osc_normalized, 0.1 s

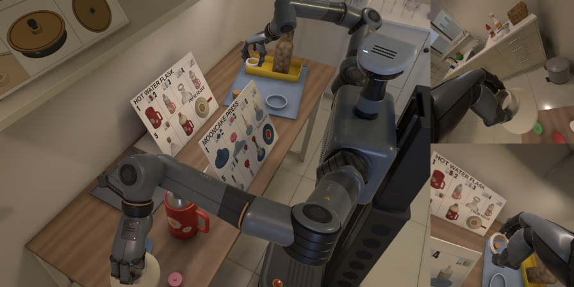R 450 -321 341, 0 -1 -100, 92 -40 0, 47, tips 16 16 124, 27 81 124, 6 78 124, -14 43 56. L 502 571 329, 0 0 -100, 17 -99 0, 42, tips 17 -17 123, 26 -76 124, 6 -75 124, -14 -43 56. Base. Camera 212 836 1055, 23 -67 -71, -95 -33 0

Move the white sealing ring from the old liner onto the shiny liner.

[0.015, 0.144, 0.003, -0.003, 0.000, 0.078, 0.35, 0.000, 0.000, 0.000, 0.000, 0.000, 0.000, 0.000, 0.000, 0.000, 0.000, 0.000, 0.000, 0.000, 0.000, 0.000, 0.000, 0.000, 0.000, 0.43, 0.000, 0.000, 0.000, 0.000, 0.000, 0.000, 0.000, 0.000, 0.000, 0.000, 0.000, 0.000, 0.000, 0.000, 0.000]
